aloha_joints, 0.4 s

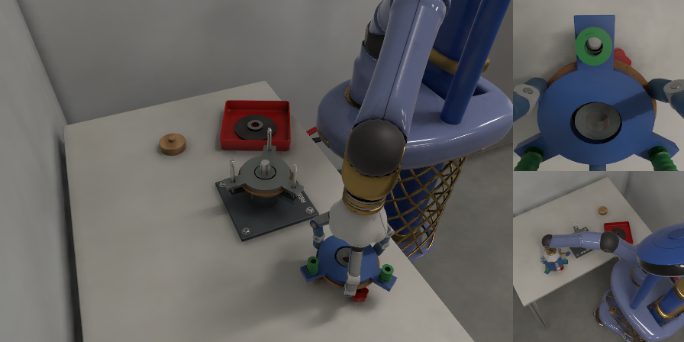R joints -61 41 -14 80 11 60 -76, 390 432 52, 0 0 -100, -52 85 0, 99, tips 0 -59 147, 49 29 147, -49 27 147. Torso joints 498. Camera 673 758 647, -25 -68 -69, -94 35 -1
[-1.070, 0.723, -0.240, 1.402, 0.186, 1.041, -1.324, 0.70, 0.000, -0.059, 0.147, 0.049, 0.029, 0.147, -0.049, 0.027, 0.147, 0.498]

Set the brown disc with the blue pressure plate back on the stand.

[-1.056, 0.631, -0.242, 1.361, 0.157, 1.167, -1.319, 0.59, 0.000, -0.020, 0.139, 0.001, 0.000, 0.130, 0.000, 0.001, 0.129, 0.498]
